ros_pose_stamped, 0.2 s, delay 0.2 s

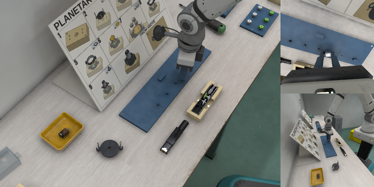R 481 -226 34, 0 0 -100, -6 -100 0, 24. Base. Camera 529 542 955, 6 -58 -81, -99 -15 3
pose: {position: {x: 0.4813, y: -0.2264, z: 0.0341}, orientation: {x: -0.999, y: 0.032, z: 0.002, w: 0.001}}
gripper: {position: 0.0238}
base: {forward: 0.0000, left: 0.0000, turn_left: 0.000}

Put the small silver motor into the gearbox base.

pose: {position: {x: 0.4752, y: -0.2130, z: 0.0558}, orientation: {x: -0.997, y: 0.073, z: 0.002, w: 0.001}}
gripper: {position: 0.0195}
